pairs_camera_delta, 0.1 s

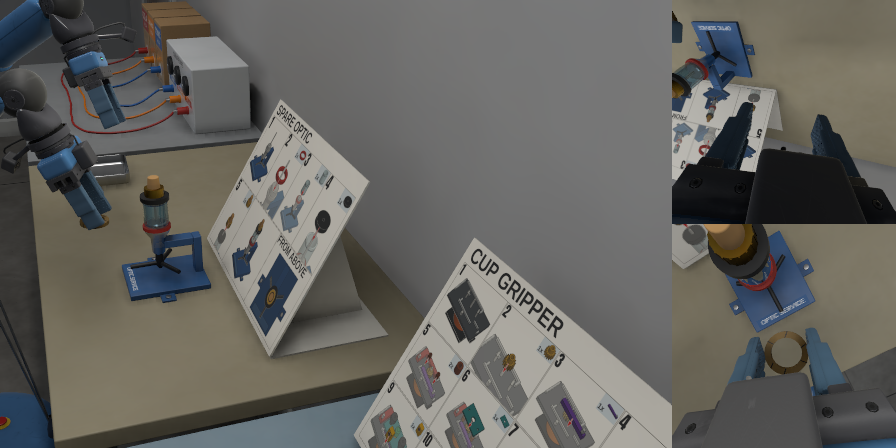R -393 -18 1357, 40 82 40, 4 43 -90, 45. L -412 -194 1523, 36 91 22, -9 -20 98, 64. Base. Camera 702, 2 -91 -42

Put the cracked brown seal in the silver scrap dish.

R: position x=+0 y=+1 z=-1 rotation rx=+0.1 ry=+0.0 rz=-0.1 grip=-10 | L: position x=+0 y=+1 z=-2 rotation rx=+0.1 ry=+0.0 rz=+0.0 | base forward=-26 left=+31 turn_left=+4.8
